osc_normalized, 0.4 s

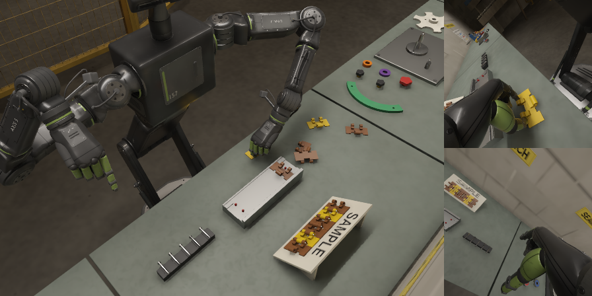R 296 -404 401, 0 0 -100, 100 0 0, 72, tips 15 -12 123, 15 106 124, 6 44 75, -10 40 66, -21 39 60. L 303 152 19, 0 0 -100, 8 100 0, 22, tips 15 -20 124, 15 -72 125, 6 -43 73, -10 -40 65, -21 -39 58. Base. Camera 872 -555 1066, -49 45 -75, 70 72 -3

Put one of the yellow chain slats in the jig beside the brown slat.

[0.000, 0.000, 0.000, 0.000, 0.000, 0.000, -0.50, 0.000, 0.000, 0.000, 0.000, 0.000, 0.000, 0.000, 0.000, 0.000, 0.000, 0.000, 0.000, 0.000, 0.000, 0.000, 0.003, 0.003, 0.063, 0.000, 0.000, 0.000, 0.87, 0.002, -0.027, -0.009, 0.008, 0.027, -0.008, 0.000, 0.000, -0.015, 0.000, 0.000, -0.015, 0.003, -0.006, -0.015, 0.000, 0.000, 0.000]
